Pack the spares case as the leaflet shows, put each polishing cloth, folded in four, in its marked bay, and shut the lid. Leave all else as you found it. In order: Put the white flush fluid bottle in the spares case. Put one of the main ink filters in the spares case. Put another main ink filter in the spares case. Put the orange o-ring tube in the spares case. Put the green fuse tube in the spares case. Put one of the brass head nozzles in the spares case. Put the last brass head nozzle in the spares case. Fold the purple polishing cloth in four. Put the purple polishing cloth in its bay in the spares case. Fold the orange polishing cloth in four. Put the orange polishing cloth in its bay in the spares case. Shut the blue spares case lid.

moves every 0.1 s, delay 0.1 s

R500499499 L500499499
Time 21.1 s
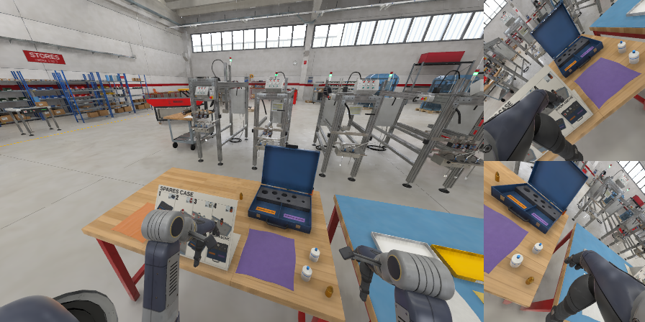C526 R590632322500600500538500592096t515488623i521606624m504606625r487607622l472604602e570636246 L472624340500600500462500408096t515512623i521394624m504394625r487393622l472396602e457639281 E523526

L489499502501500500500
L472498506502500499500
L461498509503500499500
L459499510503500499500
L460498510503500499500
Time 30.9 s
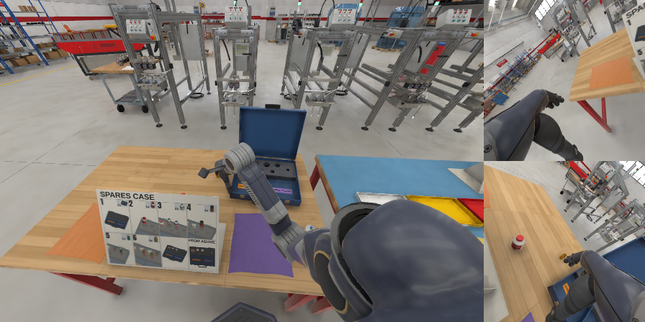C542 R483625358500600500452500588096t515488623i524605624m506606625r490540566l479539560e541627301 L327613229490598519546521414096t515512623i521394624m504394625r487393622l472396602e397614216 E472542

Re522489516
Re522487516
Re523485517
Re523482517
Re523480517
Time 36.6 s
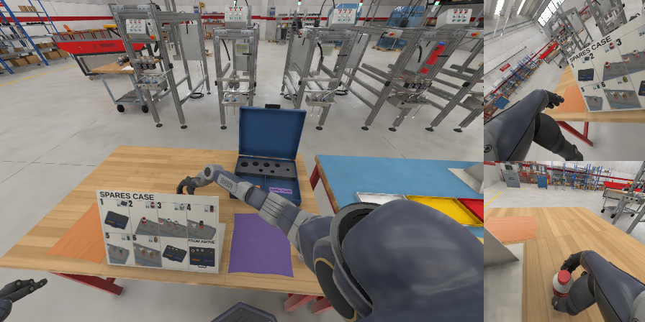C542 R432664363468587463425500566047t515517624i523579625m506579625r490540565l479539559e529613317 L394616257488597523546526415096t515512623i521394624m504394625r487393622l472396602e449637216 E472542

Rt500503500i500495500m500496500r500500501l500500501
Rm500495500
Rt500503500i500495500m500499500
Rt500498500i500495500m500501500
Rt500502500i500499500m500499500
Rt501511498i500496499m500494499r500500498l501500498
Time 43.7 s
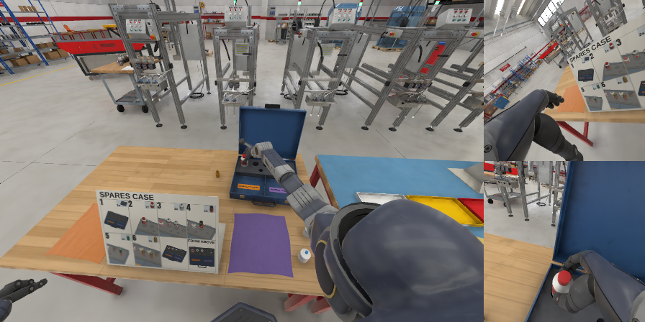C542 R505656427457589511519497598037t516521624i524572625m506574625r490543556l478542551e552608322 L394615257488597523546526415096t515512623i521394624m504394625r487393622l472396602e449637216 E472542

R501501499
R501501499
R500502499
R500502499
R500502498
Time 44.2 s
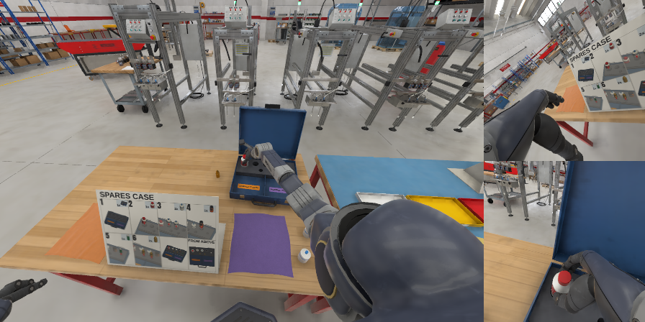C542 R506657427457589511519497598037t516521624i524572625m506574625r490543556l478542551e552608322 L394615257488597523546526415096t515512623i521394624m504394625r487393622l472396602e449637216 E472542

R500502498
R501503498
R501503498
R501503498
R500503499
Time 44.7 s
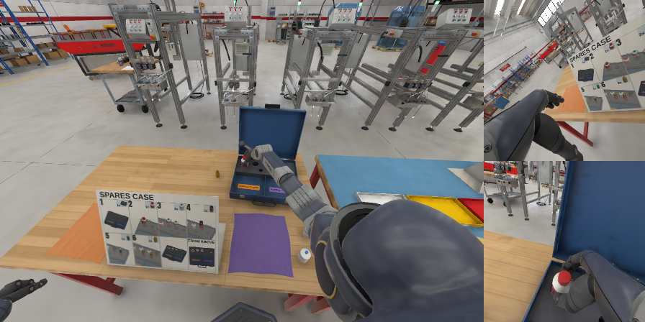C542 R506659427457589511519497598037t516521624i524572625m506574625r490543556l478542551e551609321 L394615257488597523546526415096t515512623i521394624m504394625r487393622l472396602e449637216 E472542

R500503499
R501502499
R501502499
R500503498
R500503498
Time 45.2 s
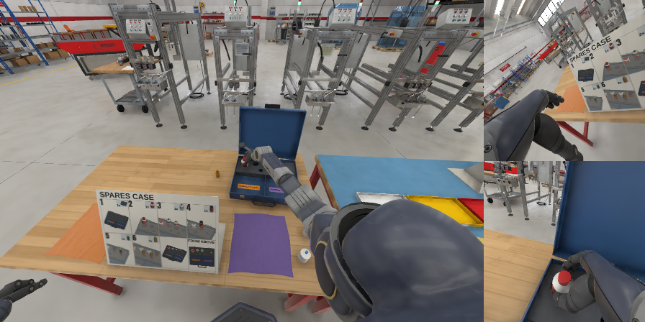C542 R506661427457589511519497598037t516521624i524572625m506574625r490543556l478542551e551609321 L394615257488597523546526415096t515512623i521394624m504394625r487393622l472396602e449637216 E472542

R500504498
R500499499
hold
R500499499
hold
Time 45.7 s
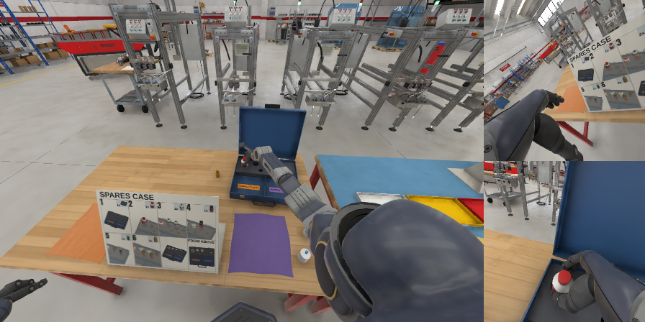C542 R506661427457589511519497598036t517521624i524572625m506574625r490543556l478542551e551609322 L394615257488597523546526415096t515512623i521394624m504394625r487393622l472396602e449637216 E472542

hold
Rt499521495
hold
hold
R500500499
hold
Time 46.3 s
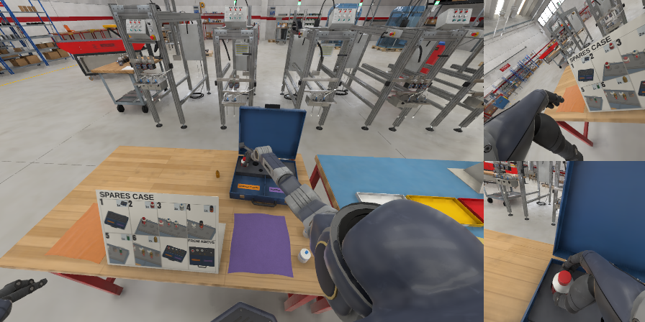C542 R506661427457589511520497598036t516521624i524572625m506574625r490543556l478542551e551609322 L394615257488597523546526415096t515512623i521394624m504394625r487393622l472396602e449637216 E472542

R500501499
hold
R500502499
hold
R500503498
hold
R500504498
R499504498
R500499499
hold
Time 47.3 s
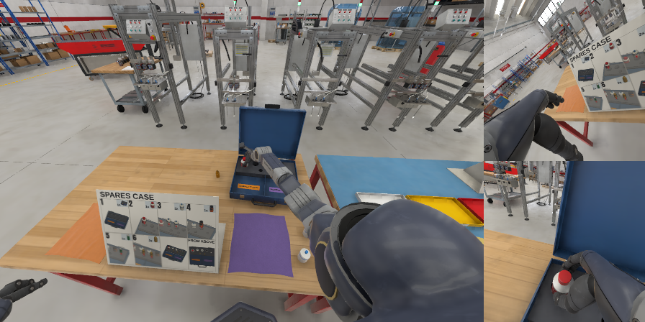C542 R505661427457589511520497598036t516522624i524572625m506574625r490543556l478542551e550609322 L394615258488597523546526415096t515512623i521394624m504394625r487393622l472396602e449637216 E472542

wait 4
Rt499515497i498492498m500493498
R499500499t500504500i499498500m500498500
Rt500499500i500501500m500501500
Rt500498500i501502500m500502500
Rt500497500i501503500m500503500
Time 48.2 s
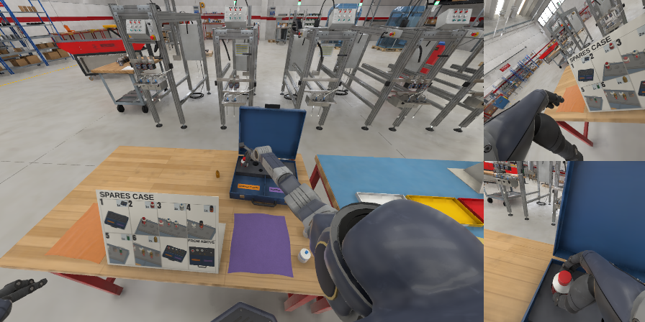C542 R505661427457589511520497598039t516520625i524573626m506575625r490543556l478542551e550609322 L394615257488597523546526415096t515512623i521394624m504394625r487393622l472396602e449637216 E472542

Rt500496500i500505500m500504500
Rt500495500i500506500m500505500r500500503l500500503
Rt499496500i499505500m500503500r500499504l501498505
Rr500498507l501497504
Rr500499504l501498504
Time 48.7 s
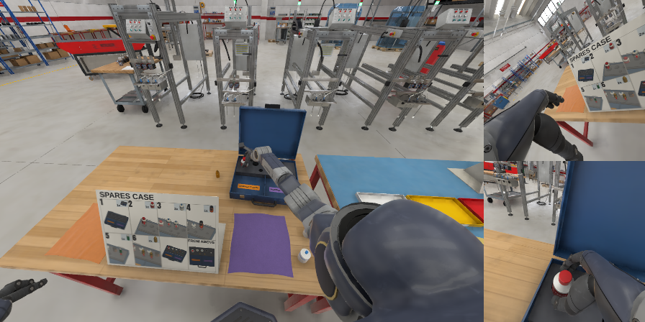C542 R505662427457589511519497598051t516514624i524579626m506580625r490543559l478541554e550609322 L394615257488597523546526415096t515512623i521394624m504394625r487393622l472396602e449637216 E472542

Rt500496500i500504500m500504500r500500503l500500503
Rt500496500r500500502l500500503
hold
Rt500498500r500499501
R501496498r500499501
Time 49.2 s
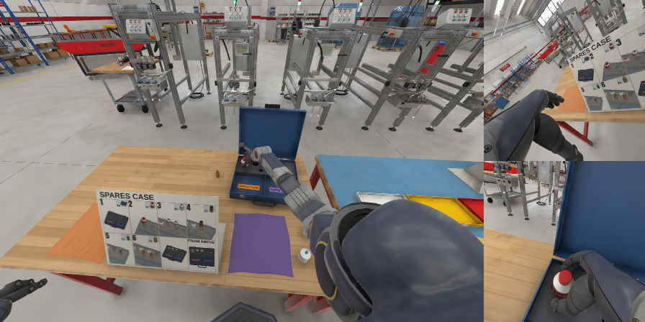C542 R505662427457589511519497598059t515510625i524584626m506584625r490541564l478539559e550609322 L394615257488597523546526415096t515512623i521394624m504394625r487393622l472396602e449637216 E472542

R502486498r500499501
R503477497
R505474495r500500501
R507475492
R510475485
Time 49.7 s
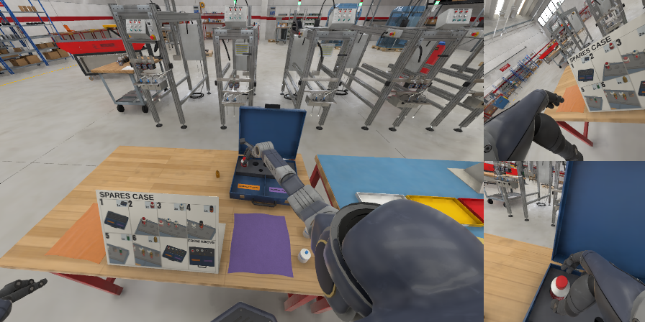C542 R507654426457589511520497598060t515509625i524584626m506584625r490540566l478539559e553609321 L394615257488597523546526415096t515512623i521394624m504394625r487393622l472396602e449637216 E472542

R512478481
R508488487
R502496495
hold
hold
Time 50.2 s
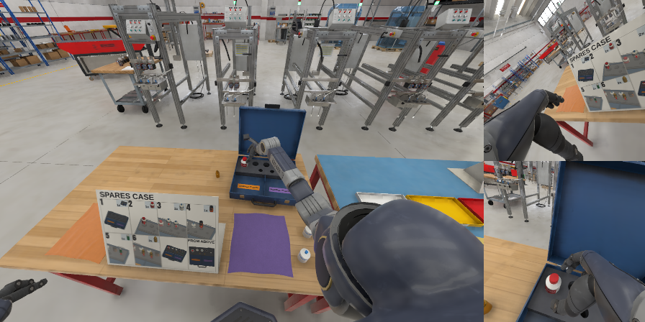C542 R511645420457589511520497598060t515509625i524584626m506584625r490540566l478539559e558613317 L394615257488597523546526415096t515512623i521394624m504394625r487393622l472396602e449637216 E472542

hold
R502497497
R510490486
R519484473499499501500t500496500i500504500m500504500e518511482
R522486466e519514476
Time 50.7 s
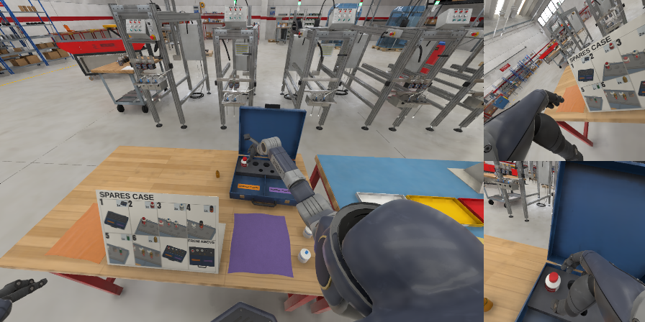C542 R512644418457589511520497598060t515509625i524584626m506584625r490540566l478539559e560614314 L394615257488597523546526415096t515512623i521394624m504394625r487393622l472396602e449637216 E472542

R521491464500499499500t500497500
R521496464499498499500
R522498465499498499500
R524500464499498499500
R524500462499498499500
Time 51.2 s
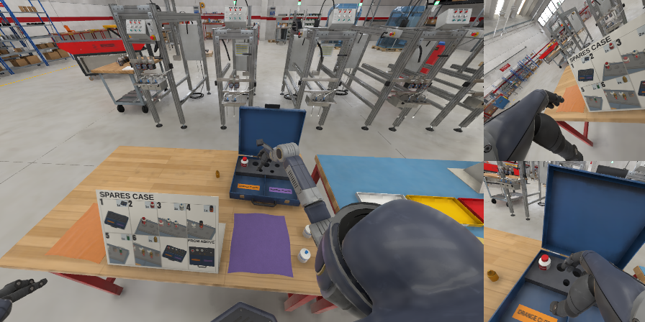C542 R524639399457590510517498598068t515506625i524588626m506588625r490540566l478539559e567623299 L394615257488597523546526415096t515512623i521394624m504394625r487393622l472396602e449637216 E472542

R524500461499498499500e502513467
R524499461499498499500
R524499463499498499500
R524500464499498499500
R524501465499498499500
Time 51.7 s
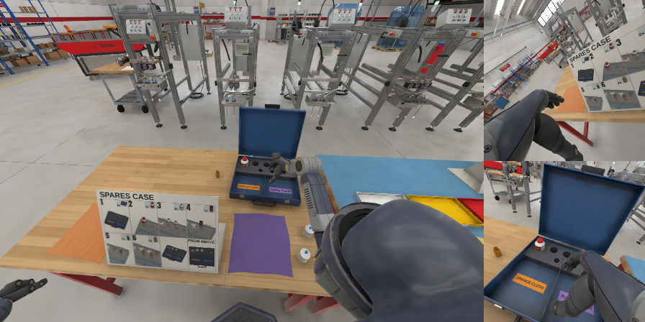C542 R538639379459591508514498599068t515506625i524588626m506588625r490540566l478539559e566631281 L394615258488597523546526415096t515512623i521394624m504394625r487393622l472396602e449637216 E472542

R523501464499498499500
R523500463499498499500
R524499462499498499500
R524499462499498499500e475505486
R525499463499498499500e475504491
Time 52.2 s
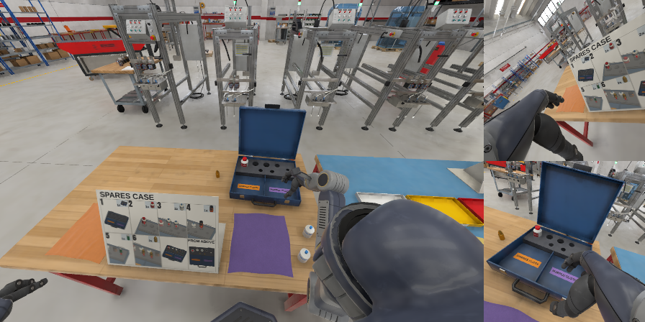C542 R551640359460592506512499599068t515506625i524588626m506588625r490540566l478539559e555636267 L394616258488597523546526415096t515512623i521394624m504394625r487393622l472396602e449637216 E472542

R524499463499498499500e480502493
R524500464499498499500e484501495
R523502466499498499500
R520504469499498499500
R517509474
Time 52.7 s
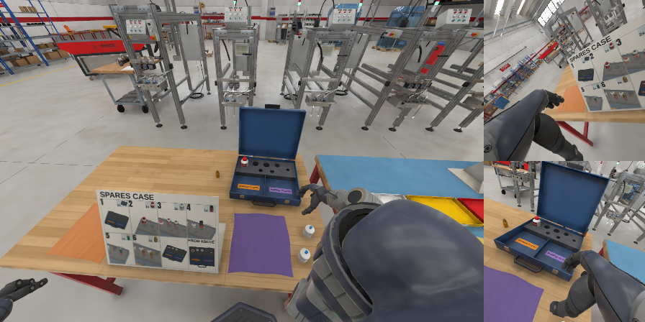C542 R564640340462592504509499600068t515506625i524588626m506588625r490540566l478539559e544637263 L394616258488597523546526415096t515512623i521394624m504394625r487393622l472396602e449637216 E472542

R512513479
R508515482
R506515484
R506516486
R505515488
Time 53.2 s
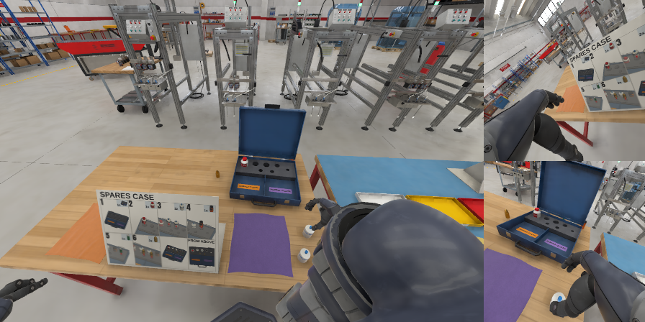C542 R570647329462592503508500600068t515506625i524588626m506588625r490540566l478539559e537637261 L394616258488597523546526415096t515512623i521394624m504394625r487393622l472396602e449637216 E472542

R503509492
R501503497
hold
hold
hold
hold
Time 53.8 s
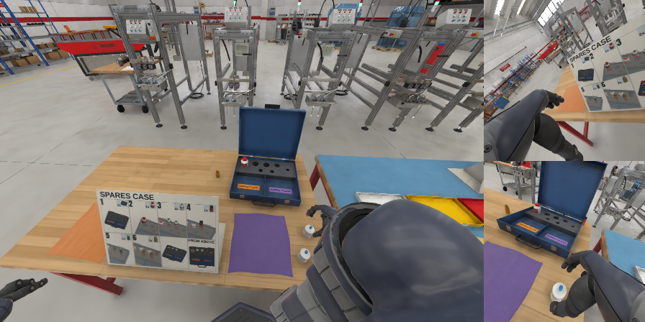C542 R571651326462593503508500600068t515506625i524588626m506588625r490540566l478539559e534636260 L394616258488597523546526415096t515512623i521394624m504394625r487393622l472396602e449637216 E472542

hold
R501500500
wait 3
R502508498t500502500i500499500m500499500
R503517497501500499500t500510500i500496500m500495500r500500498l501500499
R502520497t500504500i500499500m500498500r499500500l501500500
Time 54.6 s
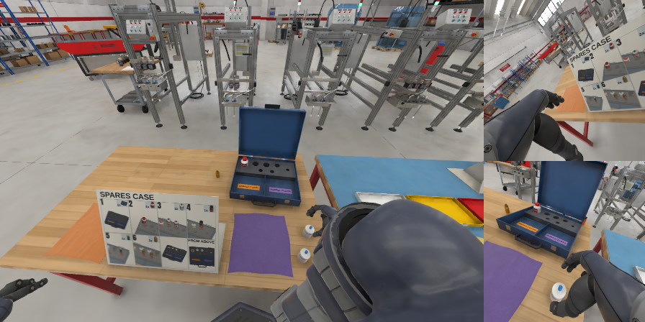C542 R572653326462593503508500600067t515506625i524588626m506588625r490540566l478539559e534636260 L394616258488597523546526415096t515512623i521394624m504394625r487393622l472396602e449637216 E472542

R501519498t500499500r500500501l500500501
R501514498m500502500r500500501l500500501e497499494
R501509498t500497500m500501500
R500507499
R501506499
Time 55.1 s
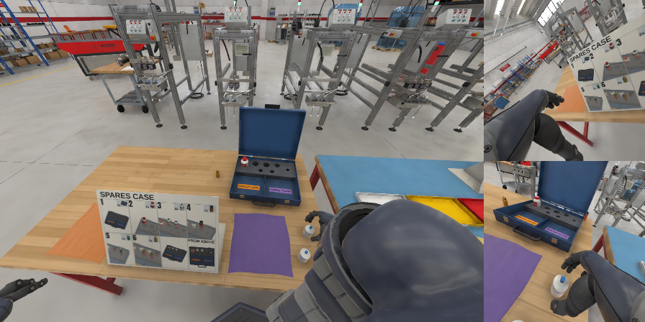C542 R572662325463593503507499600064t515508625i524587626m506586625r490540566l479539560e531636258 L394616258488597523546526415096t515512623i521394624m504394625r487393622l472396602e449637216 E472542

R501503500
hold
hold
Rt500503500i500496500m500496500
Rt500504500m500495500
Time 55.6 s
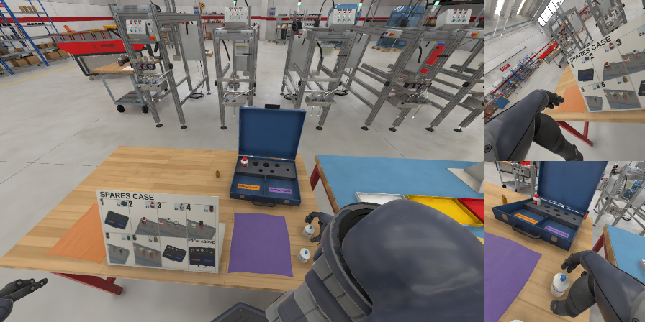C542 R573663325463593503508499600064t515508625i524586626m506586625r490540566l479539560e531636258 L394616258488597523546526415096t515512623i521394624m504394625r487393622l472396602e449637216 E472542

Ri500496500
Rt500503500i500499500
R500500499t501510499i500495499m500495499r500500498l500500498
Rt500503500i500498500m500498500r500500499l501500500
Rt500509499i499494500m500494499r500500498l500500498
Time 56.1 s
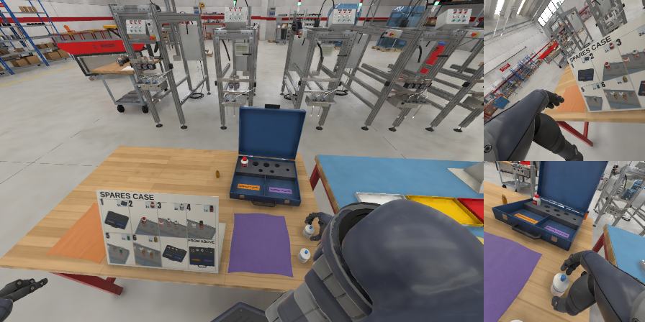C542 R573663325463593503508499600048t515516624i524580625m506579625r490540565l479539559e531636258 L394616258488597523546526415096t515512623i521394624m504394625r487393622l472396602e449637216 E472542

Rt499500500i500500501m500500501r500500501l500500501
Rt500508499i500496500m500497500r500501500l500500499
Rt500498501i500499500m500499501r500500501l500500501
Rt500502500i500495499m500496500r500500501
Rt500503500i500495500m500495500
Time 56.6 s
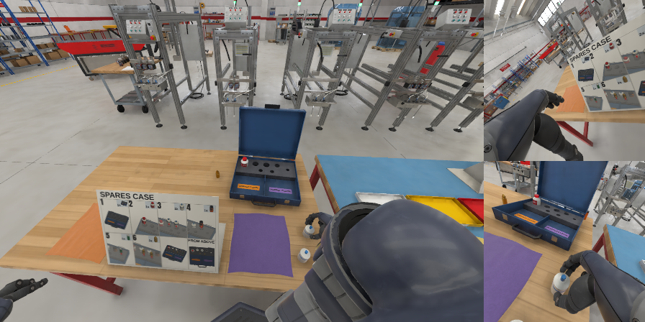C542 R572663325463593503508499600041t515520624i523576626m506576625r490540565l478539559e531636258 L394616258488597523546526415096t515512623i521394624m504394625r487393622l472396602e449637216 E472542

Ri500495500m500495500
Rt500504500i500496500m500495500
Rt500503500i500495500m500495500
Rt500498500i500499500m500495500
Rt500506499i500497500m500497499r500500499
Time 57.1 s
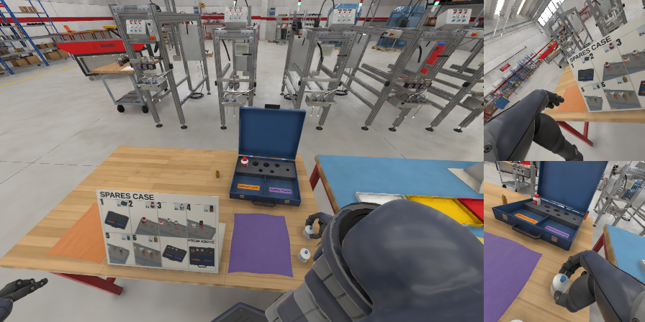C542 R573663325463593503508499600031t515523624i524570626m506569626r490540566l478539559e531636258 L394616258488597523546526415096t515512623i521394624m504394625r487393622l472396602e449637216 E472542

Rt501516496i499494498m500495497r500500497l501500498
Rt502523494i499491498m500493497
Ri499491497m500492497r500500497l501501497
Ri499489497m500490497r500500497
Rr500500497l500500498
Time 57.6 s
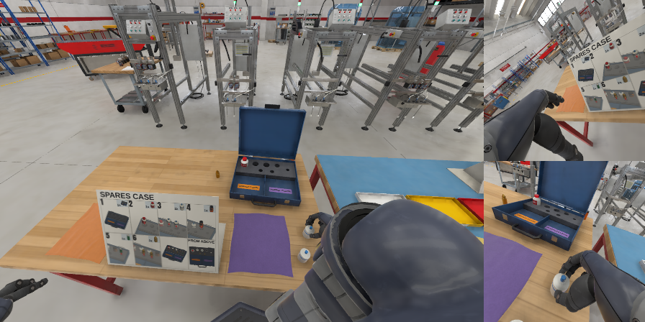C542 R573663325463593503508499600028t515526624i524570625m506568625r490540563l479540556e531636258 L394616258488597523546526415096t515512623i521394624m504394625r487393622l472396602e449637216 E472542

Rr500500497l500500498
R500498499
R500490499r500501497l500501498
R500481500
R498477502r500501498l500501498
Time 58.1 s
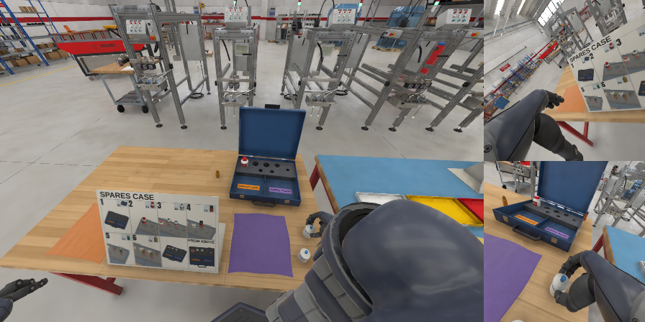C542 R572661325463593504508499600028t515526624i524569625m507568625r490541558l479541553e531636258 L394616258488597523546526415096t515512623i521394624m504394625r487393622l472396602e449637216 E472542

R496476505
R494475510500502500500r499501499l500501498
R492474515500504500500
R491475520500504500500
R489477524500504500500m499491497r500501499
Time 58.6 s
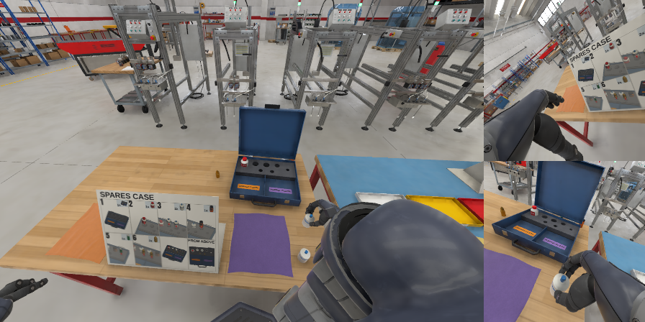C542 R569647331464593505512499599028t515526624i524569625m507568625r490542557l478542551e536637260 L394616258488597523546526415096t515512623i521394624m504394625r487393622l472396602e449637216 E472542

R486483528500505500500
R483489531501506500500
R481494533501505500500
R480498534500505500500
R480500535500506500500
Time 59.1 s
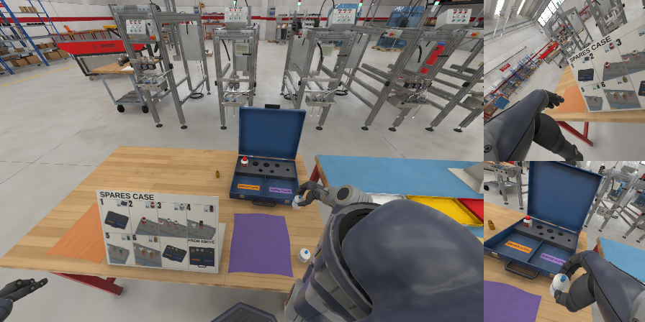C542 R560640349464593508521500598028t515526624i524569625m506568625r490543556l478542551e543637263 L394616258488597523546526415096t515512623i521394624m504394625r487393622l472396602e449637216 E472542

R480500535501506500500
R480500535501505500500
R481500534501505500500e515497518
R481500535501505500500
R481500535501506500500
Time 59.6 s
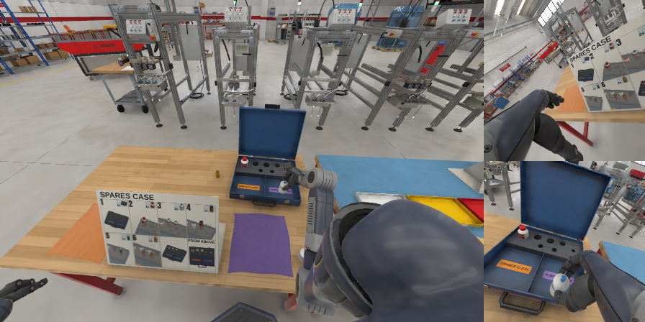C542 R549641369465593511530500595028t515526624i524569625m506568625r490543556l478542551e550636272 L394616258488597523546526415096t515512623i521394624m504394625r487393622l472396602e449637216 E472542

R480499535501506500500
R480498535501505500500
R480498534500505500500
R480498533500506500500
R481498535501506500500
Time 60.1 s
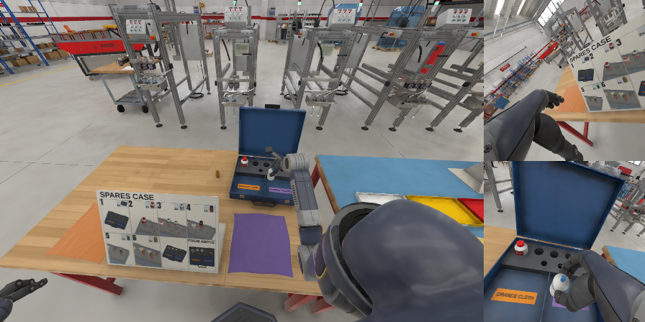C542 R538641389467593515540500592028t515526624i524569625m506568625r490543556l478542551e555632287 L394616258488597523546526415096t515512623i521394624m504394625r487393622l472396602e449637216 E472542

R482499537501505500500e502485532
R481499536501505500500
R481499536501505500500
R482500534501505500500
R485500530500505500500
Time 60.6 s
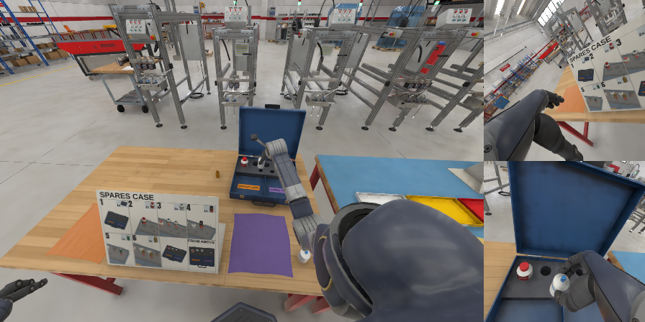C542 R527641409468593518549499587028t515526624i524569625m506568625r490543556l478542551e554623305 L394616257488597523546526415096t515512623i521394624m504394625r487393622l472396602e449637216 E472542

R490503525500504500500
R495506521
R498508518501500500500
R500508516
R501509513
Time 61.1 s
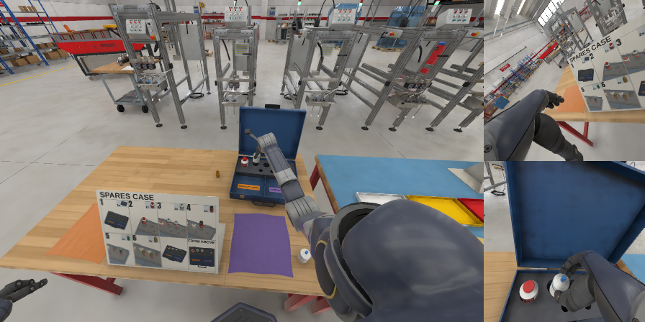C542 R523644423469593520552499585028t515526624i524569625m506568625r490543556l478542551e550615316 L394616257488597523546526415096t515512623i521394624m504394625r487393622l472396602e449637216 E472542

R501510510
R500509507
R500509504
R500508501
R500507499
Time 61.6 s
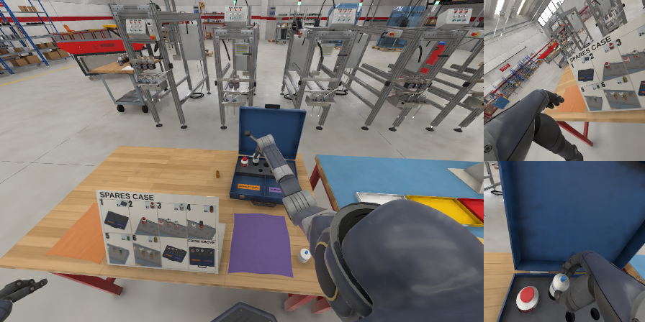C542 R523650428469593520552499585028t515526624i524569625m506568625r490543556l478542551e548612319 L394616257488597523546526415096t515512623i521394624m504394625r487393622l472396602e449637216 E472542

R500507499
R500506499
R500503499
hold
R500499499
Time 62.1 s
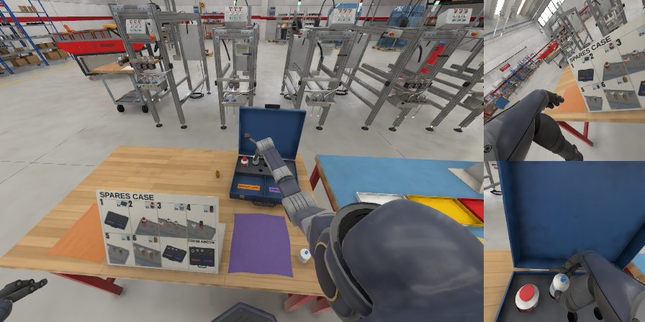C542 R523653428469593520552499585028t515526624i524569625m506568625r490543556l478542551e548613319 L394616257488597523546526415096t515512623i521394624m504394625r487393622l472396602e449637216 E472542

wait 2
R499500498500500497500
R498501498500500494500
R498501498500500495500
hold
R500500499
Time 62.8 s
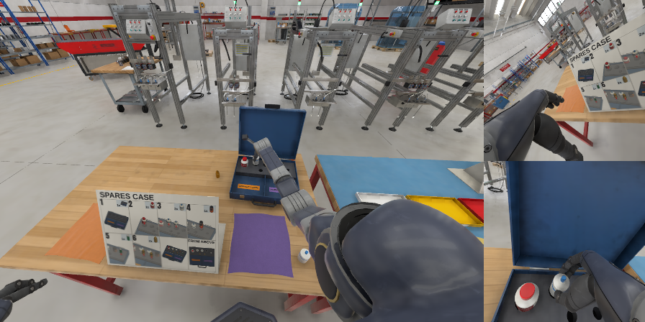C542 R523654427475595520552496585028t515526624i524569625m506568625r490543556l478542551e547612319 L394616257488597523546526415096t515512623i521394624m504394625r487393622l472396602e449637216 E472542

R500501499
R500501499
R500501499
R500501499
R500501499t501520494
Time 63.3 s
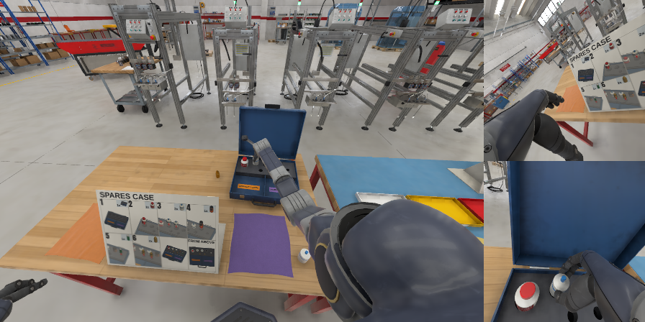C542 R522655427475595520552496585028t515526624i524569625m506568625r490543556l478542551e546612319 L394616257488597523546526415096t515512623i521394624m504394625r487393622l472396602e449637216 E472542

R500501499
R500502498
R500502498
R500503499
R500503499
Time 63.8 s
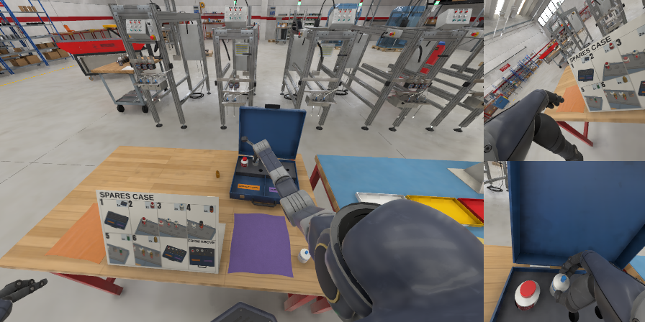C542 R522656427475595520552496585028t515526624i524569625m506568625r490543556l478542551e546613319 L394616257488597523546526415096t515512623i521394624m504394625r487393622l472396602e449637216 E472542

R500503500
R501503499
R501502499
R500502498
R500502498
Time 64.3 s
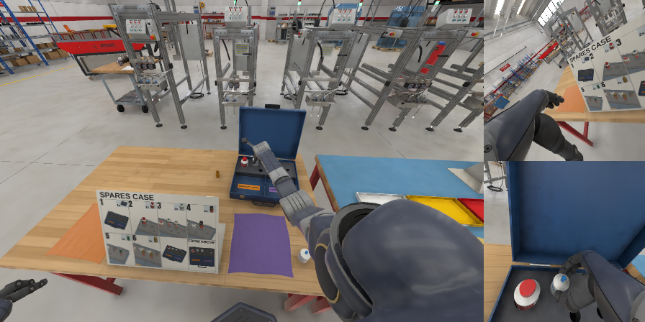C542 R523659428475595520552496585028t515526624i524569625m506568625r490543556l478542551e546613319 L394616257488597523546526415096t515512623i521394624m504394625r487393622l472396602e449637216 E472542

R500502499
R500502499
R500502499
R500502498
hold
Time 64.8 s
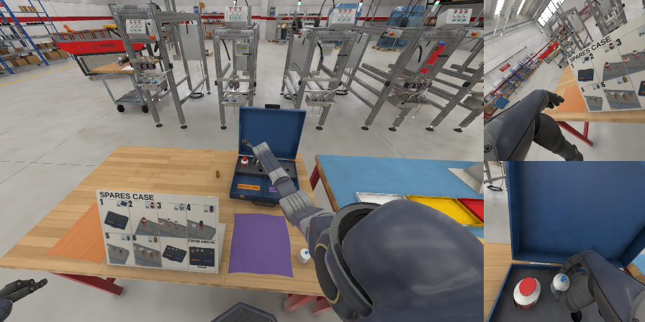C542 R522660428475595520552496585028t515526624i524569625m506568625r490543556l478542551e546613319 L394616257488597523546526415096t515512623i521394624m504394625r487393622l472396602e449637216 E472542

R500500498
R500501499
hold
R500501499
R501501499
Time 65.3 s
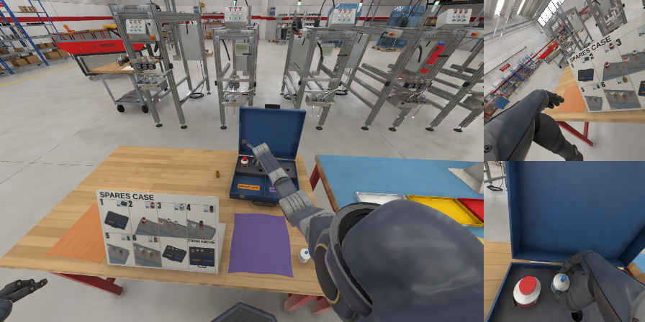C542 R522661428475595520552496585028t515526624i524569625m506568625r490543556l478542551e546613319 L394616257488597523546526415096t515512623i521394624m504394625r487393622l472396602e449637216 E472542

hold
R500502499
hold
hold
R500499499
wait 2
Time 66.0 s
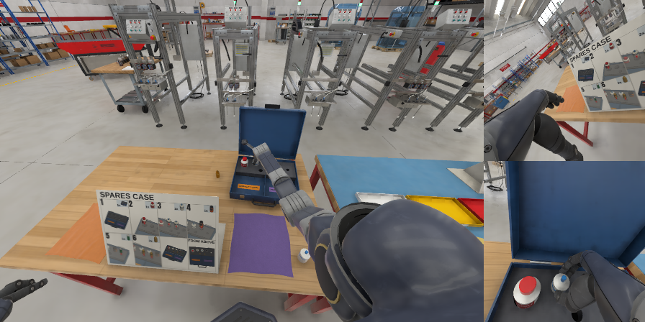C542 R522661428475595520552496585028t515526624i524569625m506568625r490543556l478542551e545613319 L394616257488597523546526415096t515512623i521394624m504394625r487393622l472396602e449637216 E472542

hold
Rt501517495i498490498m500492498
R500501499t500507498i499496499m500497499
Rt500499500i500501500m500501500
R500502499t500498500i501502500m500502500
Rt500497500i500503500m500503500
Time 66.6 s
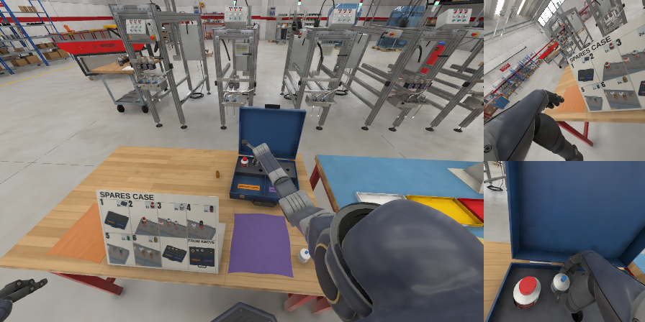C542 R522661428475595520552496585031t515524624i524571625m506569625r490543556l478542551e545613319 L394616257488597523546526415096t515512623i521394624m504394625r487393622l472396602e449637216 E472542

R499500499t500496500i500504500m500504500
Rt500495500i500504500m500505500r500500503l500499503
R500498499m500504500r500499504
Rr500498507l501498506
Rt500498501l500499503
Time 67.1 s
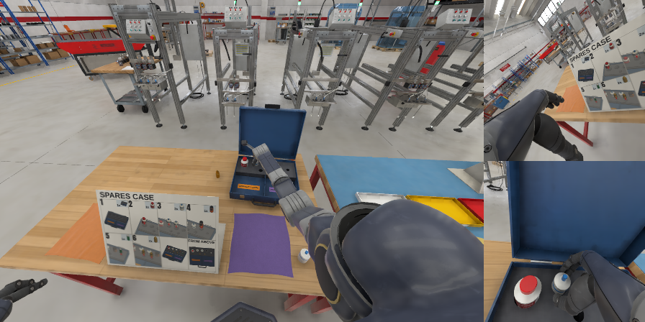C542 R522662428475595520552496585042t515519624i524576625m506576625r490542559l478541553e545613319 L394616257488597523546526415096t515512623i521394624m504394625r487393622l472396602e449637216 E472542

Rt500497501i500502500m500502500r500501503l500500503
Rt500495500i500504500m500504500r500500502l500500502
R500497499m500504500r500500502
R500490499
R501481499r500499501l501500501
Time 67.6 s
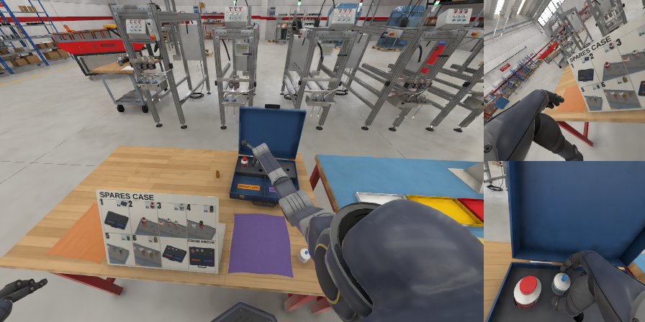C542 R522661428475595520552496585051t515514624i524580625m506580625r490541565l478540558e545613319 L394616257488597523546526415096t515512623i521394624m504394625r487393622l472396602e449637216 E472542

R503476496r500499501
R504474493
R505475489l500499501
R506477484
R505485487
